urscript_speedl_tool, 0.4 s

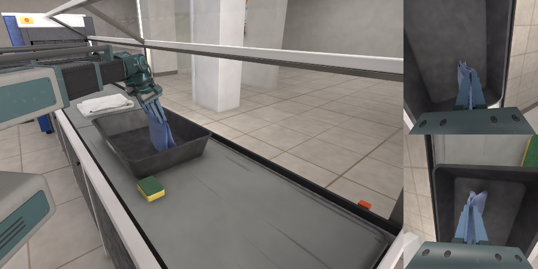R -165 335 867, 27 94 21, -75 34 -57, 8. L -249 335 980, 28 94 21, 75 -35 57, 4. Camera 529, 0 42 91, 100 1 0

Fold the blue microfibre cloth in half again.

speedl(in_tool([0.000, 0.019, 0.047, 0.00, 0.00, 0.00]), a=5) # right
rq_move(232) # right
speedl(in_tool([0.001, -0.018, 0.048, 0.00, 0.00, 0.00]), a=5) # left
rq_move(242) # left
